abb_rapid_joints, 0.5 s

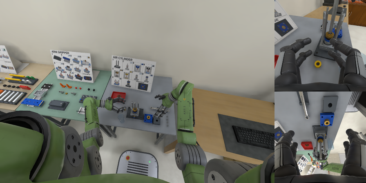R joints -1 -26 74 62 153 137 -43, 457 -87 179, 0 41 -91, -100 0 0, 126, tips 18 -74 147, 18 74 147, -18 74 147, -18 -74 147. L joints 32 -4 34 49 112 -127 28, 474 176 95, 23 -91 -34, -97 -25 0, 45, tips 18 31 146, 18 -30 146, -18 -30 146, -18 30 146. Torso joints 809. Base. Camera 105 12 826, 58 8 -81, 14 -99 0
T_ROB_R: MoveAbsJ [-1.0,-26.1,74.4,61.6,153.5,137.3,-42.5], vmax, fine, tool0;
T_ROB_R: g_MoveTo 126.1;
T_ROB_R: Set_thumb [18.0,-73.7,146.6];
T_ROB_R: Set_index [18.4,73.6,146.8];
T_ROB_R: Set_middle [-18.4,74.1,146.5];
T_ROB_R: Set_ring [-18.4,-74.0,146.6];
T_ROB_L: MoveAbsJ [31.8,-4.3,33.8,48.7,111.9,-127.3,28.0], vmax, fine, tool0;
T_ROB_L: g_MoveTo 45.1;
T_ROB_L: Set_thumb [18.4,30.6,146.4];
T_ROB_L: Set_index [18.4,-30.5,146.3];
T_ROB_L: Set_middle [-18.4,-30.2,146.4];
T_ROB_L: Set_ring [-18.4,30.0,146.1];
Set_torso [809.2];
Set_base [0.0,0.0,0.0];

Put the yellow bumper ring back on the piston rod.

T_ROB_R: Set_index [18.4,73.9,146.6];
T_ROB_R: Set_middle [-18.4,73.8,146.3];
T_ROB_R: Set_ring [-18.4,-73.7,146.3];
T_ROB_L: MoveAbsJ [33.0,2.9,23.5,42.3,105.7,-118.0,14.3], vmax, fine, tool0;
T_ROB_L: g_MoveTo 44.3;
T_ROB_L: Set_thumb [18.4,30.5,147.1];
T_ROB_L: Set_index [18.4,-30.0,146.7];
T_ROB_L: Set_middle [-18.4,-29.7,146.8];
T_ROB_L: Set_ring [-18.4,30.2,146.5];
Set_base [0.0,0.1,0.0];
